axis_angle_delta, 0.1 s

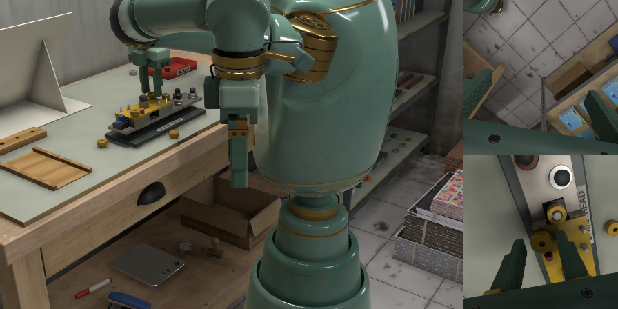R 419 -183 103, 0 0 -100, -78 63 0, 36. L 184 577 276, 0 0 -100, 0 100 0, 110. Base. Camera 180 1317 638, 2 -90 -43, -100 -2 -1

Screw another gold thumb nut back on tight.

right position: -0.1 0.0 0.0; rotation: 0.00 0.00 1.00 11.5; gripper: 3.9
left position: 0.0 0.0 0.0
base: 0.0 0.0 0.0
